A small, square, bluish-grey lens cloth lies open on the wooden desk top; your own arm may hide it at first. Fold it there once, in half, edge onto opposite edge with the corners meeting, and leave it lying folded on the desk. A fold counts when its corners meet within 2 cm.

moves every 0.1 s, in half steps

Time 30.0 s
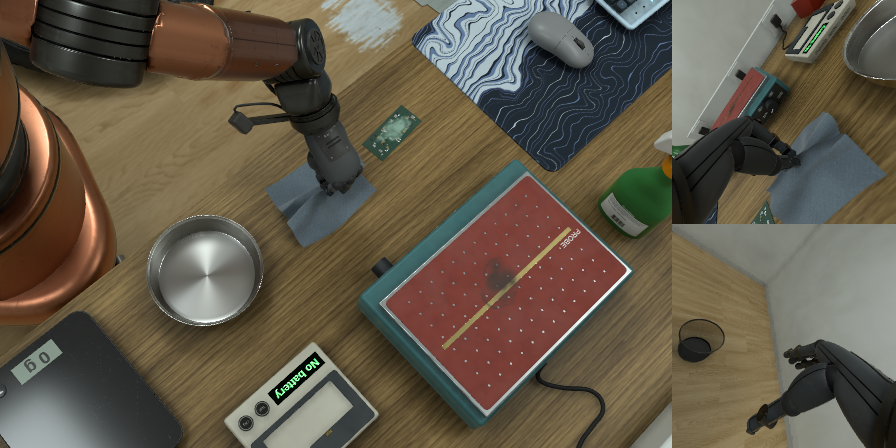C569 R344694260500600499496499400081t513490603i518589604m503590605r489590602e306605337 L511746357500600500436500577000t513467606i514456606m505462553r492464547e456643348

hold
hold
hold
hold
hold
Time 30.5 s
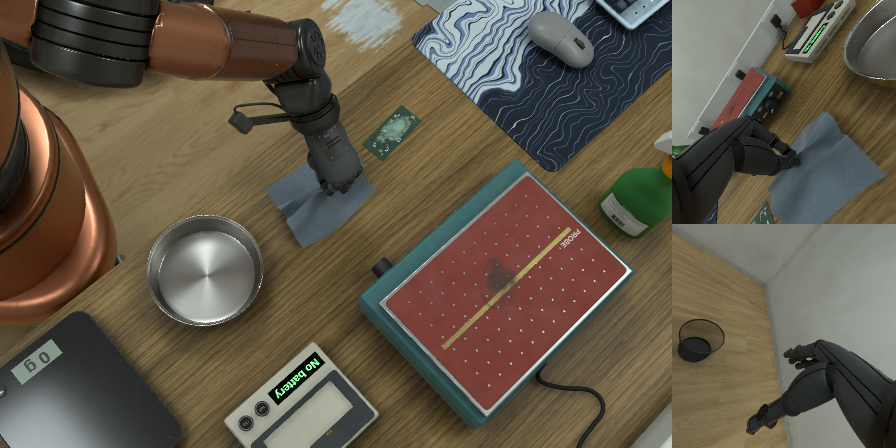C569 R344694260500600499496499400081t513490603i518589604m503590605r489590602e306605337 L511746357500600500436500577000t513467606i514456606m505462553r492464547e456643348

hold
hold
hold
hold
hold
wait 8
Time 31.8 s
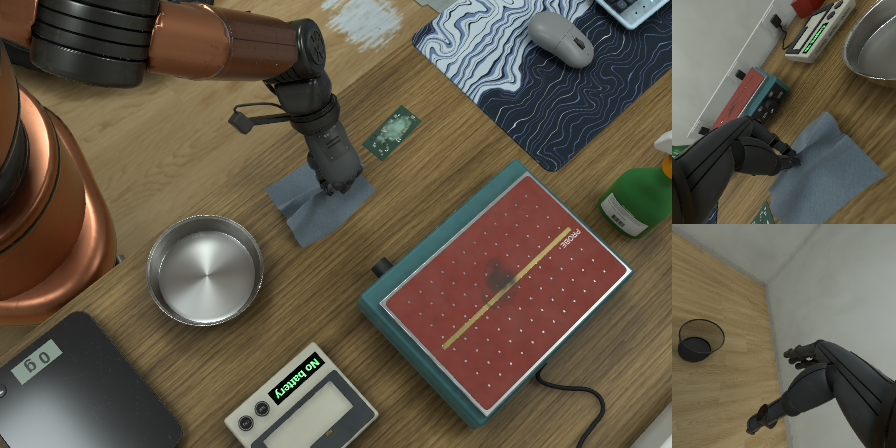C569 R344694260500600499496499400081t513490603i518589604m503590605r489590602e306605337 L511746357500600500436500577000t513468606i514456606m505462553r492464547e456643348

L499510502
L499520502
L499526502
L499524502
L497522503
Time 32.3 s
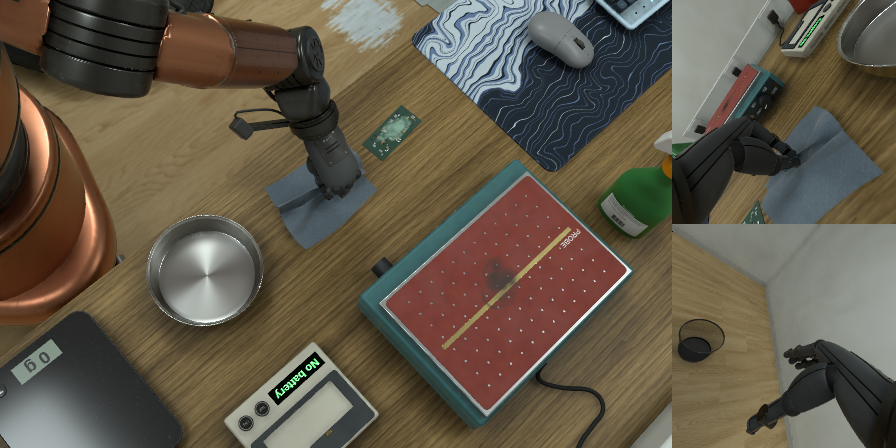C569 R344694260500600499496499400081t513490603i518589604m503590605r489590602e306605337 L511751357500600500436500577000t513468606i514456606m505462553r492464547e457647348

L497516503
L499508502
hold
L500504500
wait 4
Lt500487495i501511496r500500501
Lt500496498i500502499m500501503r500502503
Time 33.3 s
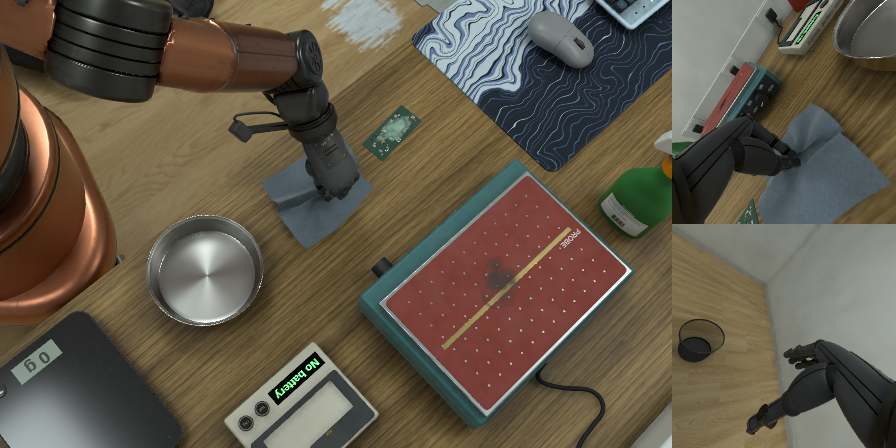C569 R344694260501600499496499400081t513490603i518589604m503590605r489590602e306605337 L510752358500600500436500577000t513468606i514457605m505462553r492464547e458649348

Lt500506499i499491500m500500506r500502506
Lt500510499i499486500m500501508r500503506
Lt500511499i499485499m500501506r500501505
Lt500510499i499488499r500500504
Lt500508499i499492499m500500502
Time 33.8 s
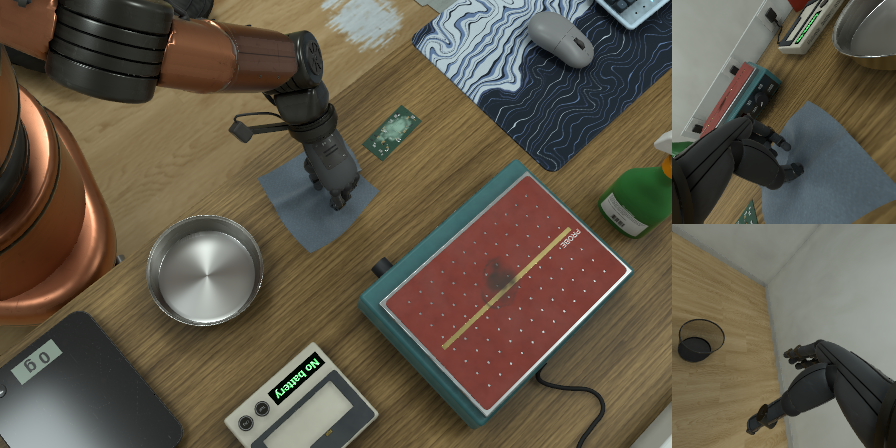C569 R344694260501600499496499400081t513490603i518589604m503590605r489590602e306605337 L510753358500600500436500577012t513478604i513442605m505464561r492466555e458649348

Lt500505500i499496500r500500501
Lt500497500i500499500
Lt501490500i501506500m500500498r500500498
Lt501487498i502510499m500500497r500500497
L500502500i501509499
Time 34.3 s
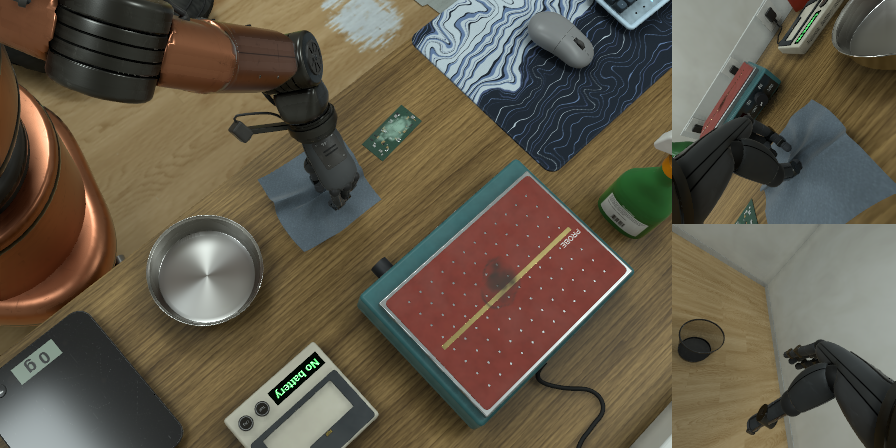C569 R344694260501600499496499400081t513490603i518589604m503590605r489590602e306605337 L510753358500600500436500577003t514471603i514447604m506464560r492466553e458649348

Lm500500497r500500498
Lt500498500r500500498
L499498502t499501501i499499500m500500497r500500498
L500494500t499502501i499497501r500500498
L498486499t499503501r500499498
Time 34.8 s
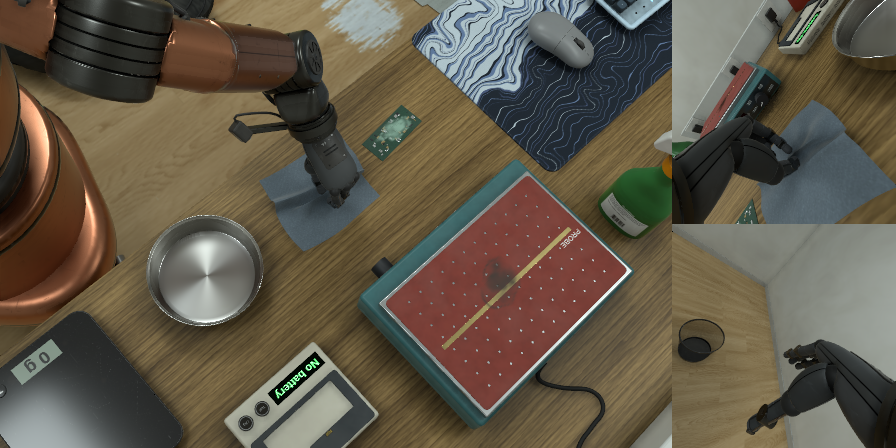C569 R344694260500600499496499400081t513490603i518589604m503590605r489590602e306605337 L510752358500600500436500577001t513469603i513448604m506464556r492466550e458649348

L497476497t499509502i499495502m500500502r500500505
L493472491m500500503r500500505
L485474483
L478480479
L475488475m500500502
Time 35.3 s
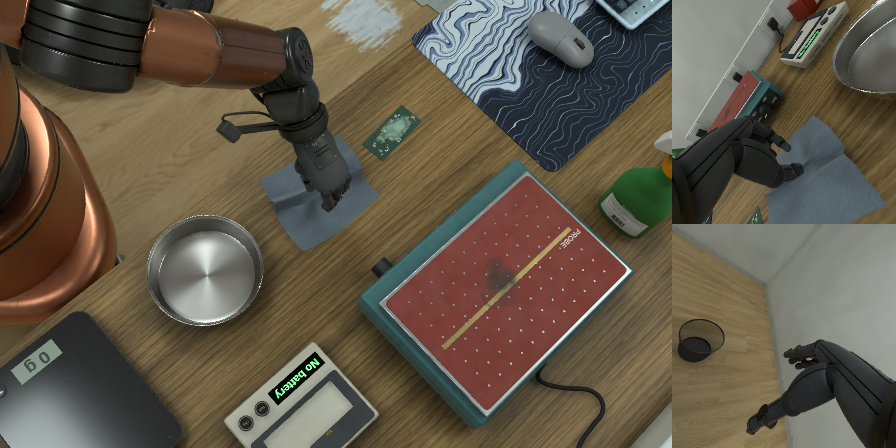C569 R344694260500600499496499400081t513490603i518589604m503590605r489590602e306605337 L507746354500600500436500577011t512477605i512443606m506464559r492466555e455642346

L478494479
hold
Lm499500502
hold
hold
L487504499500504500500t501497499i501504499
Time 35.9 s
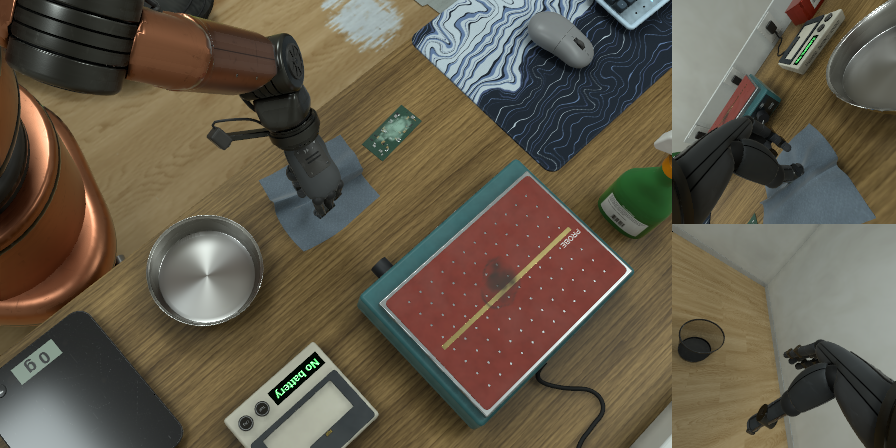C569 R344694260500600499496499400081t513490603i518589604m503590605r489590602e306605337 L505746352500600500436500577011t512478605i512443606m505464562r492466555e453640344

L477508497500508500500t501493498i501508498m500499499r500500499
L475514497500510500500t500498499i500503499m500499500r500500501
L479518498500510500500t500496499i500505499m500500499r500500499
L485518500500508500500t501493498i501506498m500500497r500500498
L493518502
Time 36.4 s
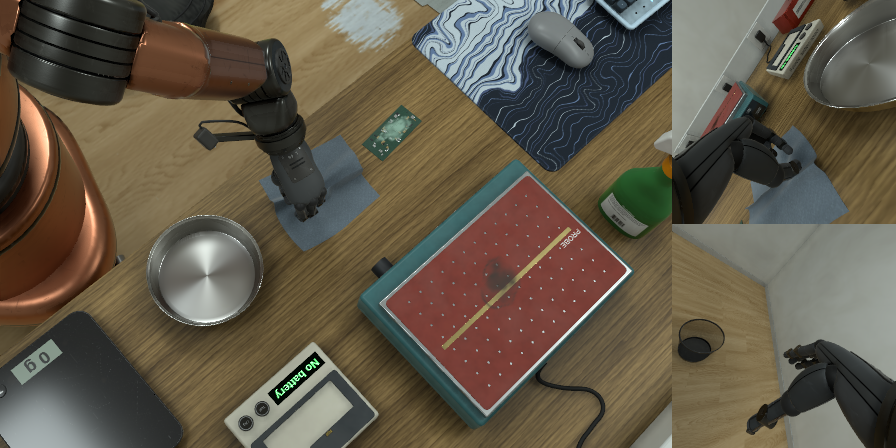C569 R344694260500600499496499400081t513490603i518589604m503590605r489590602e306605337 L499750351500600500442500582001t513471603i513451604m505464560r492466554e453643343

L497516501500502500500i501504499r500500498
L500512500t499508502i499493502m500500504r500500502
L500508500t499504502i499496502m500500503
L499506502t499507502i499494502m500500503
L499504502t500498500i500502500
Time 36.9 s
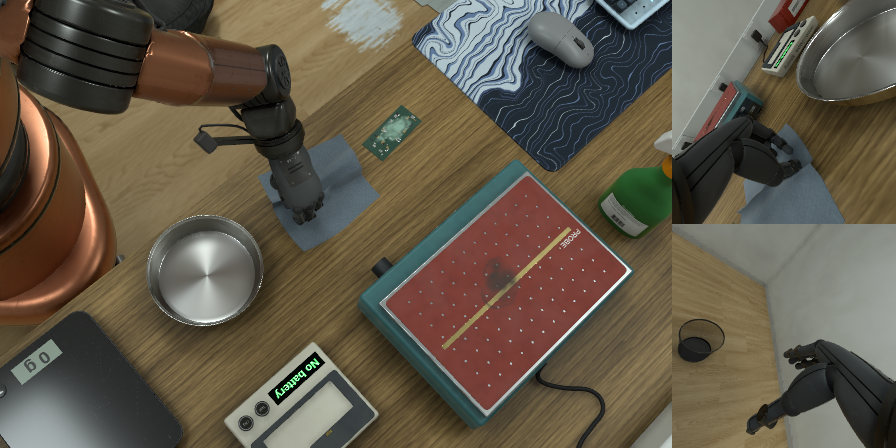C569 R344694260501600499496499400081t513490603i518589604m503590605r489590602e306605337 L499753351500600500443500582003t513472603i514450604m505464561r492466555e454645343

Lt500495499i500505499m500500497r500500497
Lt500496499i500504499m500500497
Lt500498500i500502500
Lt500501501i500499501m500500497r500500498
Lt500502501i500498501m500500498
